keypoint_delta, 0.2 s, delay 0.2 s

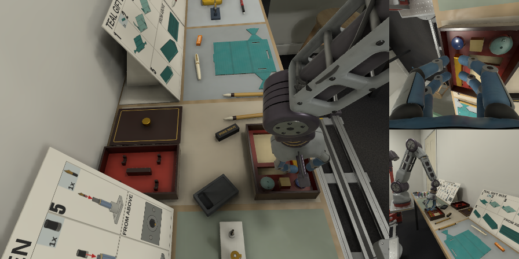R 198 511 302, 33 93 18, -95 32 6, 16, tips 19 -16 146, 18 16 147, -18 17 147, -18 -15 146. Base. Camera 566, -6 78 62, 100 8 0

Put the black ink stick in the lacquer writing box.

R501513490489502510512494509t500505500i500493500m500493499r500506499 B500500500
